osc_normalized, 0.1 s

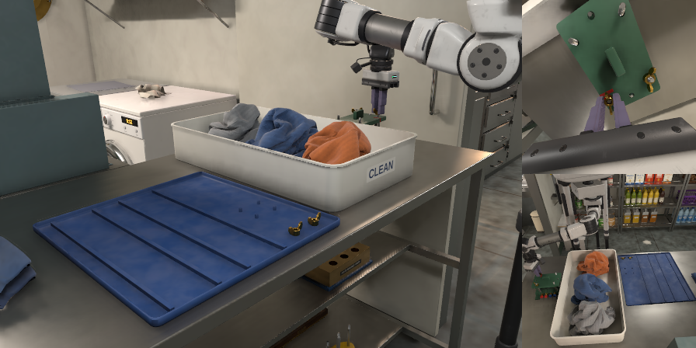R 522 -500 120, 1 0 -100, 81 -58 1, 16. Base. Camera 288 906 403, 39 -86 -33, -91 -40 -3

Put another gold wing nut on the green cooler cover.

[0.000, 0.000, -0.009, 0.000, 0.000, 0.000, 0.86, 0.000, 0.000, 0.000]
